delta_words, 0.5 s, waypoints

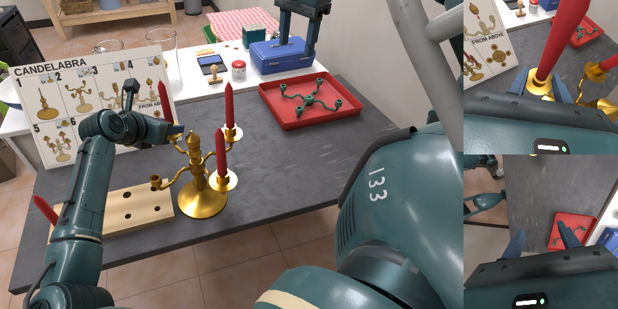R 135 282 620, 0 100 0, -60 0 80, 65. L -164 443 543, 37 57 73, 89 1 -45, 46. Base. Camera 635, -2 71 70, 100 3 0

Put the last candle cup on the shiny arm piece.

L left 108 up 18 near 158 ccw 12
